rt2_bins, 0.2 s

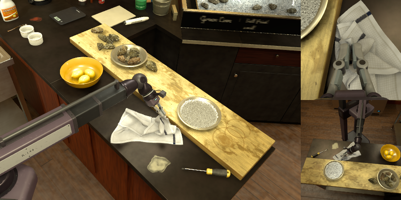R 447 -632 64, -39 -61 -69, -84 54 0, 3. Camera -454 -525 1093, 69 -3 -72, 2 -100 6

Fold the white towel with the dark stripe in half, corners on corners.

0 128 128 113 128 128 128 235
